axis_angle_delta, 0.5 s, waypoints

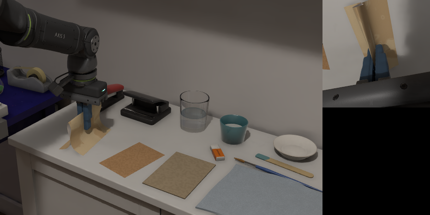R 709 127 45, 0 0 -100, -17 99 0, 2. Camera -152 -638 666, 76 47 -45, 54 -84 3

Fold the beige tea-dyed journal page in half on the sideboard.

position: -0.4 1.5 3.5; rotation: 0.98 0.18 0.00 13.0; gripper: 0.1
